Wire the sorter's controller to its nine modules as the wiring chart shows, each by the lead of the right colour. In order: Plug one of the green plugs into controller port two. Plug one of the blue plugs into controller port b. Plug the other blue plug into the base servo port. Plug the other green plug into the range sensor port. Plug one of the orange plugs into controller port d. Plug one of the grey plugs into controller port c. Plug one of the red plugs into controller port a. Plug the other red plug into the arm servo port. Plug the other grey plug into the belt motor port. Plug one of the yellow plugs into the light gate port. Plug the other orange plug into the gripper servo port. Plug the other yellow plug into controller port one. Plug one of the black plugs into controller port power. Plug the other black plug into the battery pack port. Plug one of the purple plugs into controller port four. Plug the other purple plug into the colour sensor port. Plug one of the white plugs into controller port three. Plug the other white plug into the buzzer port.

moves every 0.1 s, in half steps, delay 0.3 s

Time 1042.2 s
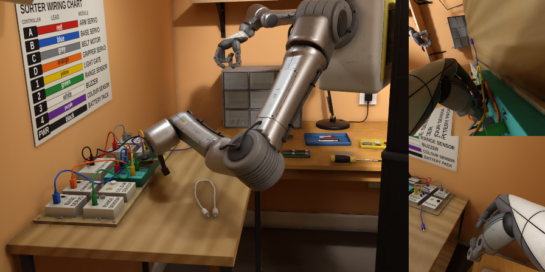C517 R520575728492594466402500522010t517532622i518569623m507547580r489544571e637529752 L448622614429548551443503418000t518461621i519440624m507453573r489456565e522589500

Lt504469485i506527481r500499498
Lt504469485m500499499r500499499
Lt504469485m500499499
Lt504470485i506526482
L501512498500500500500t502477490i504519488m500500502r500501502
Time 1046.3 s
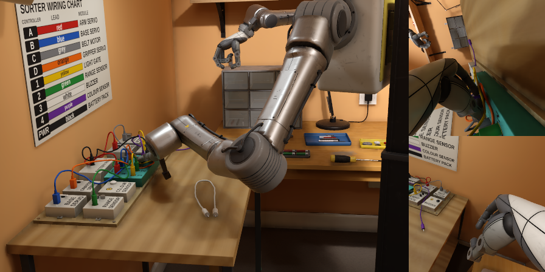C517 R519575728493594466402500522010t517532622i518569623m507547580r489544571e637529752 L449623613428547552443502418002t518463621i519436622m507453575r489456568e523590500

Li500501500m500500502e503500497
Lt500501500m500500502
Lm500500502
Lt500499500
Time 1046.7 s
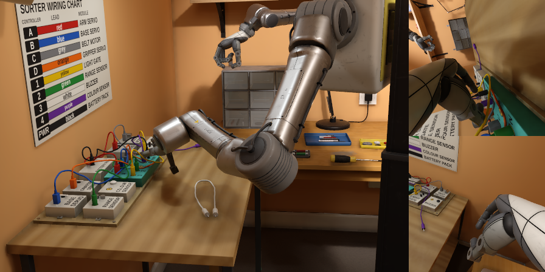C517 R520575728492594466402500522010t517532622i518569623m507547580r489544571e637529752 L455618610428546552442502418013t516470622i518429624m507453578r489456571e528588495

hold
L503498497t500499500
L503500497t500499500
hold
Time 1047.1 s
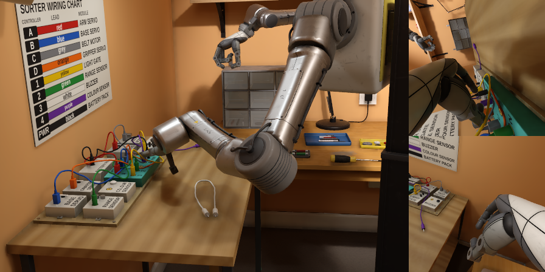C517 R520575728493594466402500522010t517532622i518569623m507547580r489544571e637529752 L454618610428546552443502418012t516470622i518430624m507453580r489456571e528589495

Lt500499500
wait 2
L487504508t500499500i500501500
L471512518
L469512519
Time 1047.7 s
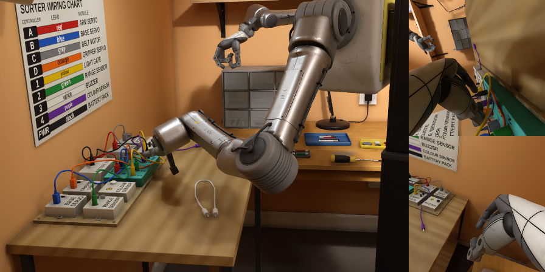C517 R520575728493594466402500522010t517532622i518569623m507547580r489544571e637529752 L454618610428546552443502418011t517468622i518430624m507453580r489456571e528588495

L479510514
L489504507
hold
hold
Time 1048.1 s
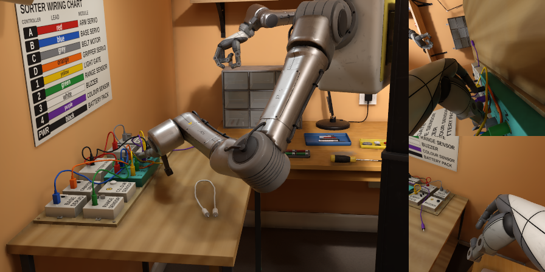C517 R520575728493594466402500522010t517532622i518569623m507547580r489544571e637529752 L451620612428546552442502418009t517467622i518430624m507453580r489456571e524589498

hold
hold
hold
hold
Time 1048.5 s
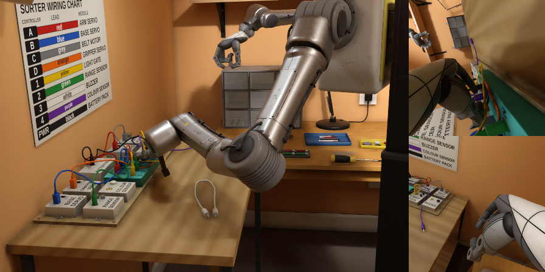C517 R520575728493594466402500522010t517532622i518569623m507547580r489544571e637529752 L448621614428546552443502418009t517467622i518430624m507453580r489456571e523589499

L500500500
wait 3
Lt501497500i501504500
Lt501495500i501506500
Lt501495500
Lt501495500i501506500
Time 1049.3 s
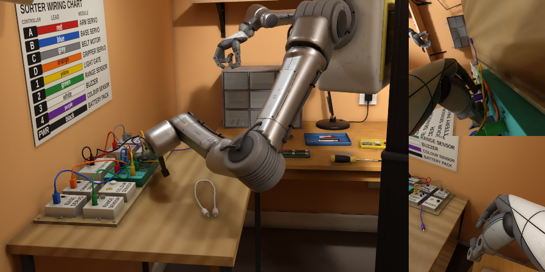C517 R520575728493594466402500522010t517532622i518569623m507547580r489544571e637529752 L448621614428546552443502418009t517467622i518430624m507453580r489456571e523589500

Lt501495500i501506500
Lt500499500i500502499
Lt501487495i502513493m500500499r500500499
Lt503475489i505524485m500500497r500500497
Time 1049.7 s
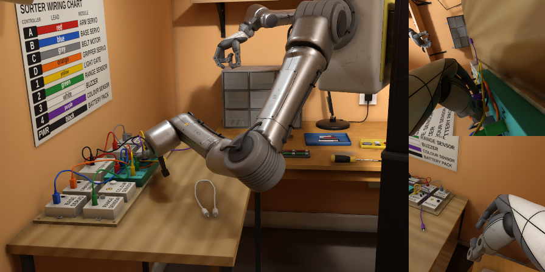C517 R520575728493594466402500522010t517532622i518569623m507547580r489544571e637529752 L448621614428546552443502418001t518462623i519436625m507453580r489456571e523589500

Lt504467483i506530479m500500496
Lt504468483r500500497
Lt504469484m500500497r500500497
L500496500t504470484m500500497r500500497
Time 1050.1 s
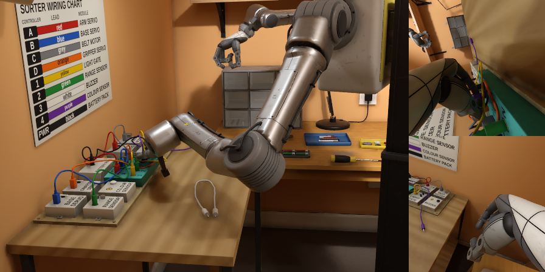C517 R520575728493594466402500522010t517532622i518569623m507547580r489544571e637529752 L448621614428546552443502418000t518461622i519438624m507453578r489456569e523589500

L500490500t504470484m500500497r500499497
L501482498t504470484m500500497r500499497
L503472499t504470484m500500497r500499497e497498501
L503466499t504470484m500500497r500499497e497498501
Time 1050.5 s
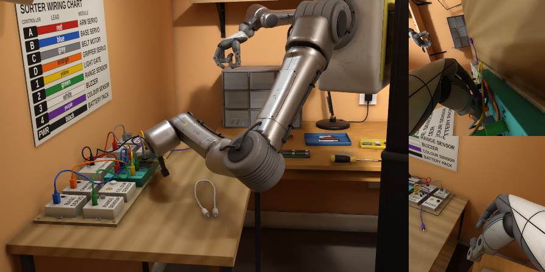C517 R520575728493594466402500522010t517532622i518569623m507547580r489544571e637529752 L448621614428546552443502418000t518460622i519438624m507453574r489456565e522589500

L503464499t504470485m500499497e493496502
L501464498t504470485r500499498e492494499
L500472500t504470485e491494501
L500484500t504470485m500499499e495498503
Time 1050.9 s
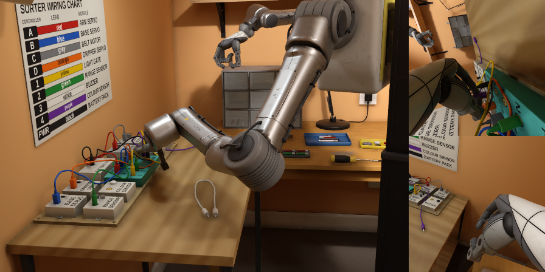C517 R520575728493594466402500522010t517532622i518569623m507547580r489544571e637529752 L448616614428546552443502418000t518460621i519438624m507453570r489454562e522588499

Lt504470485e497500503
Lt504470485
Lt504470484
Lt504470484
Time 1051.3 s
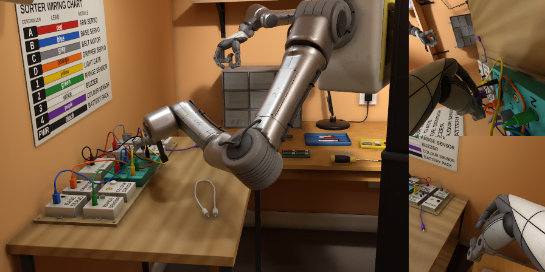C517 R520575728493594466402500522010t517532622i518569623m507547580r489544571e637529752 L448611614428546552443502418000t518460622i519438624m507452568r489454560e521587499

Lt504470485
L499504497504502499500t504470485
L492514498508502501500t504470485
L489520496510500501500t504470485
L493524496t504470485
L503520497t504470485
L513516498t504470484
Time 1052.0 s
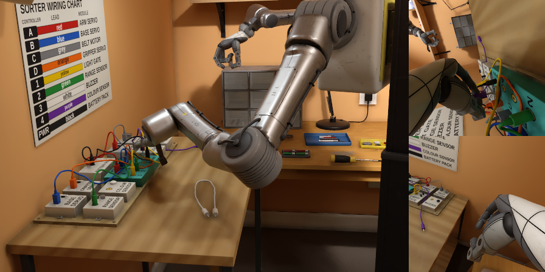C517 R520575728493594466402500522010t517532622i518569623m507547580r489544571e637529752 L447613614428545554442504419000t518460622i519438624m507451568r489454560e521586498

L522510497t504470484
L527502494t504470485
L529498495t504470485
L527498496t504470485
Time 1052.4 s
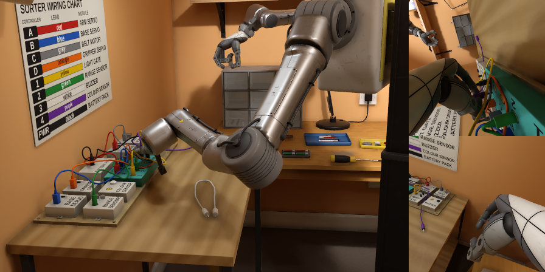C517 R520575728493594466402500522010t517532622i518569623m507547580r489544571e637529752 L447617614428543555442506419000t518460622i519438624m507451568r489454560e521587498

L514500496t504470485
L494498500t504470484
L480496504t504470484
L475494505t504470485
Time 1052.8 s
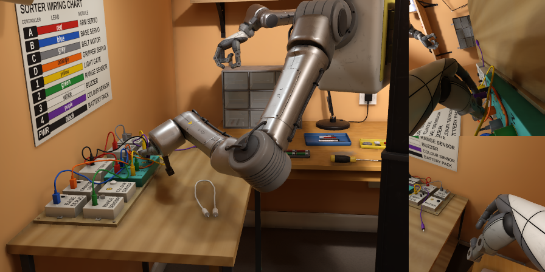C517 R520575728493594466402500522010t517532622i518569623m507547580r489544571e637529752 L452618613428543554442506419000t518460622i519438624m507451568r489454560e526588497

L483494501t504470485
Lt504470485
L501498498t504470485
Lt504470485
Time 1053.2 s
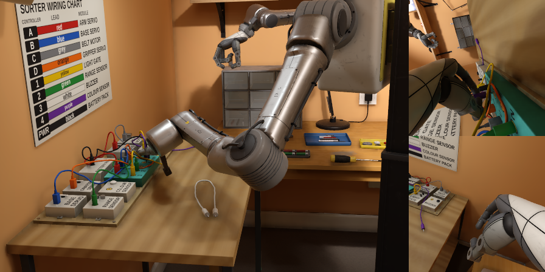C517 R520575728493594466402500522010t517532622i518569623m507547580r489544571e637529752 L449618614428543555442506419000t518460621i519438624m507451568r489454560e523587497

Lt504470485
R488502486504496499500t500498500i500503500 Lt504470484
R470508463509488499500 Lt504470484
R449516437516480497500i500502500 Lt504470485
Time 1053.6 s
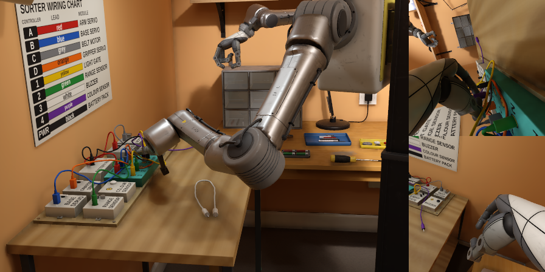C517 R520575728493594466402500522010t517532622i518569623m507547580r489544571e637529752 L448617614428543555442506419000t518460622i519438624m507451568r489454560e522587498

R432522419522476497500 Lt504470485
R423522408523472499500 Lt504470485
R422522405525472500500 Lt504470485
R423522406525472502500 Lt504470485
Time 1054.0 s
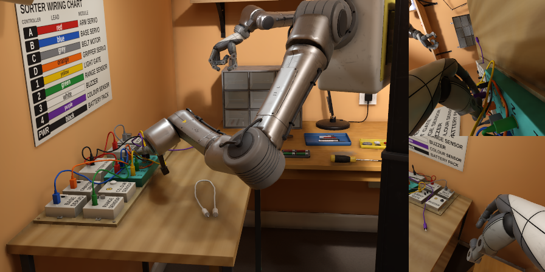C517 R514577722496596471401500514013t516530622i518572623m507547580r489544571e628533752 L448617614428543554442506419000t518460621i519438624m507451568r489454560e522587498

R424524404526470504500 Lt504470485
R425524406526470504500e386518456 Lt504470484
R425524406525472506500e388514449 Lt504470484
R425524406523472507500e395514443 Lt504470485
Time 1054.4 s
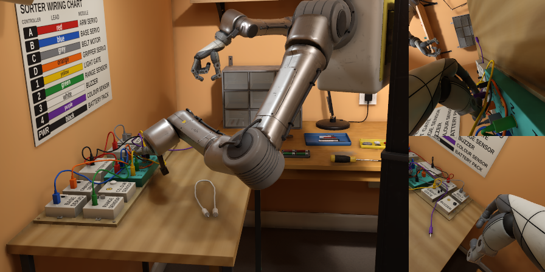C517 R498582703501599488400501494013t516530622i518572623m507547580r489544571e603541748 L448617614428543554442506419000t518460622i519438624m507451568r489454560e522587498

R425526406522470509500e399518436 Lt504470485
R427526409522470509500e408512434 Lt504470485
R429526409523472512500 Lt504470485
R429526407523472514500 Lt504470485
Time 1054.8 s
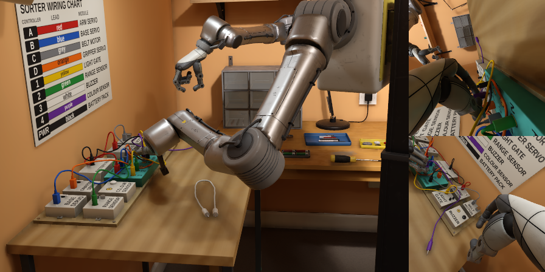C517 R482588685499600506403501474013t516530622i518572623m507547580r489544571e580544738 L448617613428543554442506419000t518460621i519438624m507451568r489454560e522586498

R429526407520470515500 Lt504470485
R429526409520470515500 Lt504470484
R430530412520472517500 Lt504470484
R434530418518472516500e445510417 Lt504470485
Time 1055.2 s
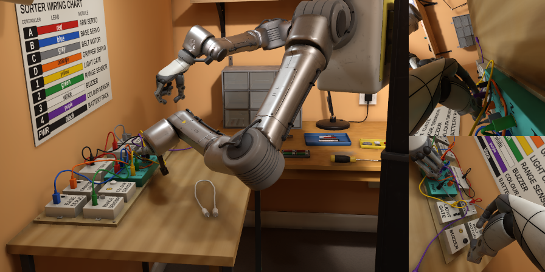C517 R466594666490597521411501455013t516530622i518572623m507547580r489544571e562546723 L448617613428543554442506419000t518460622i519438624m507451568r489454560e522587498

R441530424516474516500e453508419 Lt504470485
R449526437512478514500 Lt504470485
R460524449510482514500 Lt504470485
R476516469505488510500 Lt504470485
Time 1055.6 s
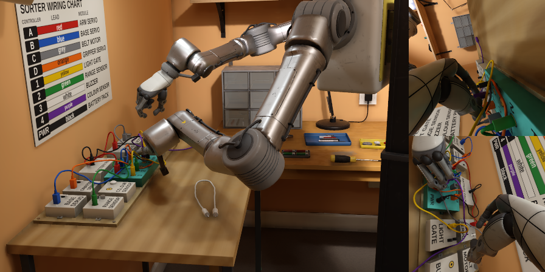C517 R452599650478593531421501439013t516530622i518572623m507547580r489544571e548548706 L448617613428543554442506419000t518460621i519438624m507451568r489454560e522587498

R491506489 Lt504470485
Lt504470484
Lt504470484
Lt504470485
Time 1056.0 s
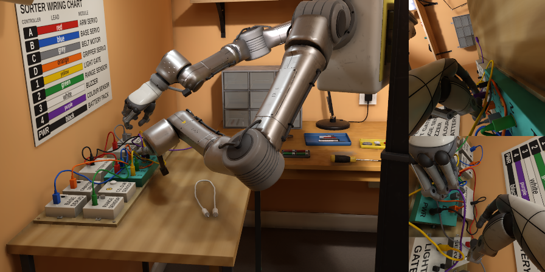C517 R441604637466587535430501428013t516530622i518572623m507547580r489544571e543549694 L448617613428543555442506419000t518460622i519438624m507451568r489454560e522587498

Lt504470485
R501502504 Lt504470485
R486516518500498500500 Lt504470485
R470532534 Lt504470485
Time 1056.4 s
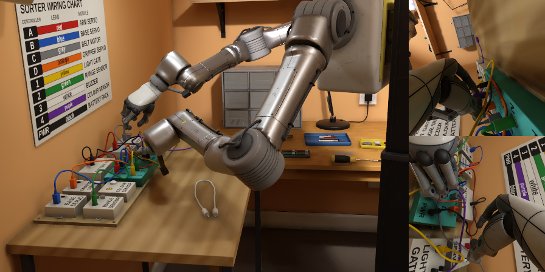C517 R440605637464587534431500427013t516530622i518572623m507547580r489544571e543550694 L448617613428543555442506419000t518460621i519438624m507451568r489454560e522587498

R458544545 Lt504470485
R459550543499500502500 Lt504470484
R469550532 Lt504470484
R483544520 Lt504470485
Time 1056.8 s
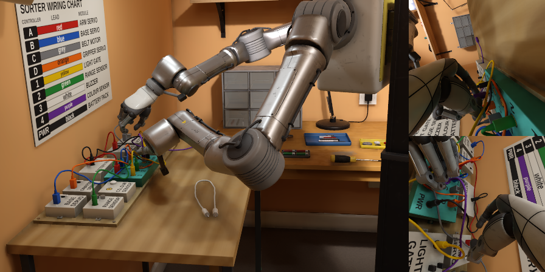C517 R436610641464587534432500427013t516530622i518572623m507547580r489544571e542551692 L448617613428543555442506419000t518460622i519438624m507451568r489454560e522587498

R495534509 Lt504470485
R503524503 Lt504470485
R504512499 Lt504470485
R504502501 Lt504470485
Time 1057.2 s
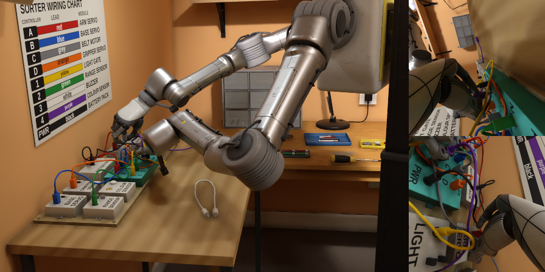C517 R429620647464587534432500427013t516530622i518572623m507547580r489544571e541554686 L448617613428543555442506419000t518460621i519438624m507451568r489454560e522587498

Lt504470485
R504498501 Lt504470485
Lt504470484
Rt500499499 Lt504470484
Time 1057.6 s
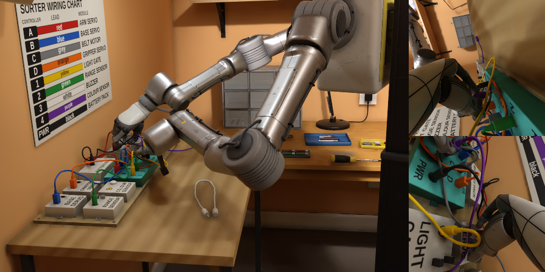C517 R429622647463587534432500427013t516530622i518572623m507547580r489544571e542556684 L448617613428543555442506419000t518460622i519438624m507451568r489454560e522587498

Lt504470485
Rt500499500 Lt504470485
Lt504470485
Lt504470485
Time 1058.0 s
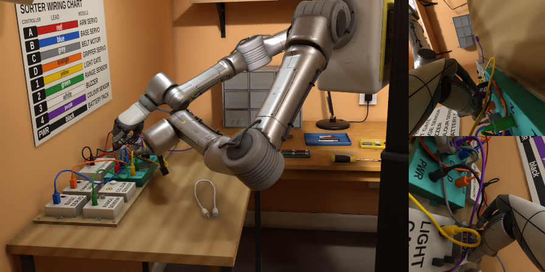C517 R429623647463587534432500427013t516530622i518572623m507547580r489544571e542557684 L448617613428543555442506419000t518460621i519438624m507451568r489454560e522587498

Lt504470485
Lt504470485
Rt501504500i500497500 Lt504470485
Rt501505500i500496500 Lt504470484
Rt501505500i500496500 Lt504470484
Rt501505500i501495500 Lt504470485
Rt501505500i501495500 Lt504470485
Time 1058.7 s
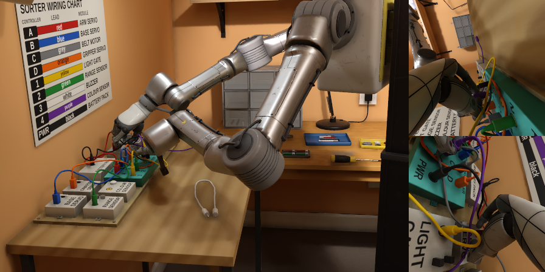C517 R429622647463587534432500427014t516529622i518572623m507547580r489544571e542557684 L448617613428543555442506419000t518460622i519438624m507451568r489454560e522587498

Rt501505500i501495500 Lt504470485
Rt501505500i500495500 Lt504470485
Rt501505500i500495500 Lt504470485
Rt501505500i500495500 Lt504470485
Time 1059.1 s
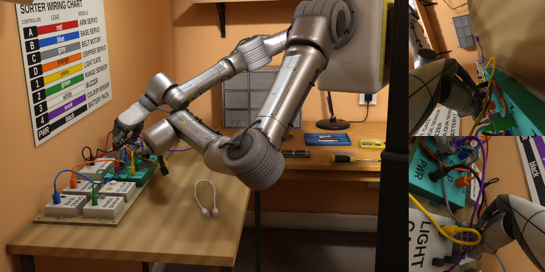C517 R429623647463587534432500427005t517535622i519567624m507547579r489544571e542557684 L448617613428543555442506419000t518460621i519438624m507451568r489454560e522587498

Rt501505500i501495500m500501501 Lt504470485
Rt501505500i501495500 Lt504470485
Rt501506500i501494499 Lt504470484
Rt500502499i500498499 Lt504470484
